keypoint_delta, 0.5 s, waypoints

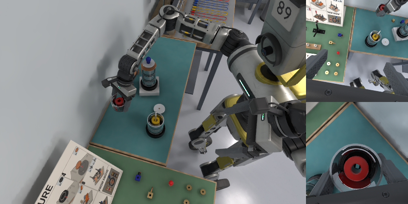R -156 729 464, -27 93 -26, -70 0 71, 75. L 181 442 199, -56 80 21, 35 0 94, 110. Base. Camera 867, 0 84 54, 100 1 0

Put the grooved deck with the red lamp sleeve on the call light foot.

R521460497560498523529498421 L500500500500500500500500500 B500500500
